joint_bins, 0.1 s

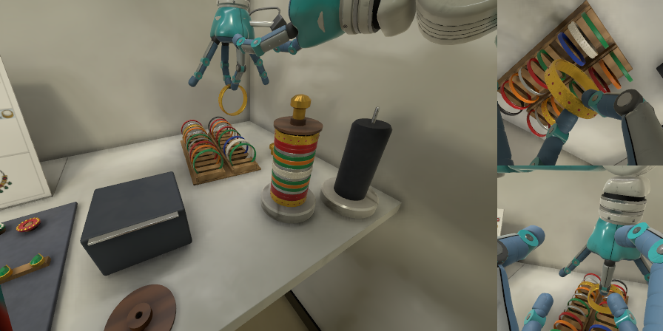R joints 59 5 -48 87 68 -23 120, 437 231 1106, 16 99 0, 70 -11 -71, 79, tips 0 -47 123, 46 0 123, 0 46 123, -46 0 123. L joints 81 65 -72 88 -83 93 -76, 502 333 998, -6 3 -100, -44 -90 0, 10, tips 0 11 123, 87 0 116, 0 -12 123, -84 0 118. Torso joints 450. Base. Head 34 31. Camera 151 51 1065, 70 48 -52, 56 -83 0

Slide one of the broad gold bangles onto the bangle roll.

129 127 128 127 128 128 128 160 128 128 128 128 128 128 128 128 128 128 128 128 137 133 128 136 136 132 145 0 128 128 128 126 128 129 128 128 128 128 128 128 128 128 128 128 128 128
